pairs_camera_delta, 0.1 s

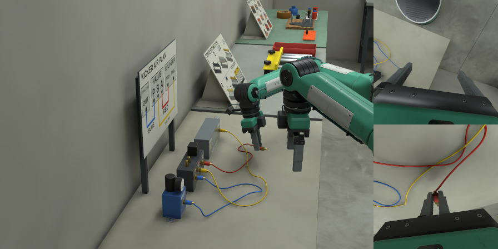R 265 80 1957, 23 93 27, 46 -35 82, 13. L 267 76 1307, 2 92 39, -7 39 -92, 110. Base. Camera 936, -2 -92 -39

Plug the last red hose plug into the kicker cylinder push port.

R: position x=-8 y=-3 z=+6 rotation rx=+0.0 ry=-16.2 rz=-6.6 grip=-13 | L: position x=+0 y=+0 z=+0 | base forward=+0 left=+0 turn_left=+0.0
